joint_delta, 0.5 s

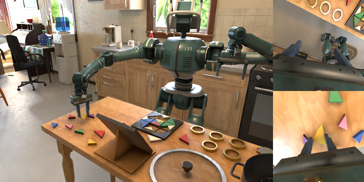R joints 84 42 -94 52 -88 81 -56, 587 -392 49, 0 0 -100, 91 -42 0, 41. L joints 114 84 -76 134 -59 114 -123, 255 318 282, 0 0 -100, 0 -100 0, 110. Torso joints 356. Base. Camera 1368 364 590, -82 -44 -36, -46 89 -1

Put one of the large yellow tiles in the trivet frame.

R514545495679481505803498 B500500500
